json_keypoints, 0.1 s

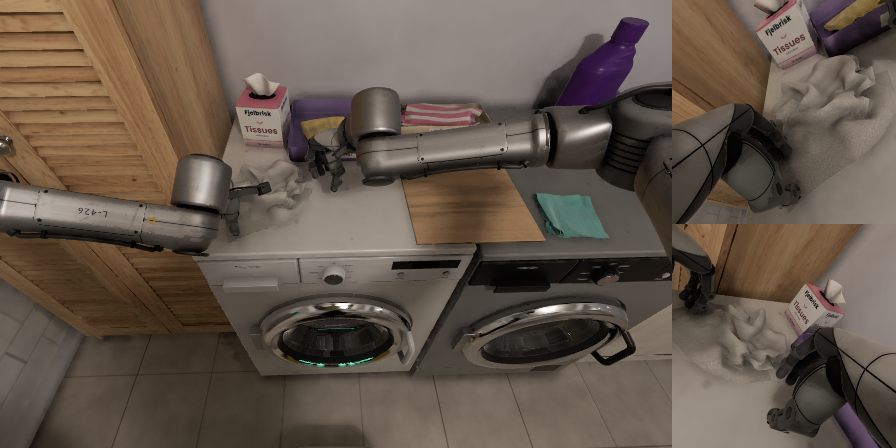R 677 24 76, 4 3 -100, 80 60 5, 39, tips 14 23 134, 25 79 135, 7 78 135, -11 79 132. L 601 222 23, 1 0 -100, -93 -37 -1, 38, tips 14 -24 134, 25 -77 135, 6 -78 135, -11 -78 131. Base. Head 0 49. Camera 135 1 549, 66 0 -76, 0 -100 0
{"right": {"points": [672.4, 19.7, 195.5, 652.9, 5.8, 74.2, 700.4, 41.5, 77.1], "thumb": [14.0, 22.8, 134.3], "index": [24.9, 78.5, 135.5], "middle": [6.7, 78.3, 135.1], "ring": [-11.2, 79.0, 131.5]}, "left": {"points": [599.7, 221.5, 143.3, 573.6, 211.0, 23.1, 627.5, 232.4, 23.5], "thumb": [14.1, -23.6, 134.1], "index": [24.7, -77.2, 135.5], "middle": [6.4, -78.4, 135.0], "ring": [-10.9, -78.3, 131.3]}, "base": [0.0, 0.0, 0.000], "head": [0.000, 0.851]}

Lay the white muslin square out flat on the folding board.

{"right": {"points": [672.6, 19.8, 195.3, 653.2, 6.1, 74.0, 700.5, 41.7, 76.9], "thumb": [14.4, 23.3, 134.4], "index": [24.8, 78.1, 135.4], "middle": [6.6, 78.4, 135.0], "ring": [-11.2, 79.1, 131.5]}, "left": {"points": [598.8, 221.3, 138.2, 572.4, 210.6, 18.0, 626.7, 232.2, 18.4], "thumb": [14.1, -23.1, 134.8], "index": [24.7, -76.5, 135.5], "middle": [6.5, -78.3, 135.0], "ring": [-10.9, -78.2, 131.3]}, "base": [0.0, 0.2, 0.000]}
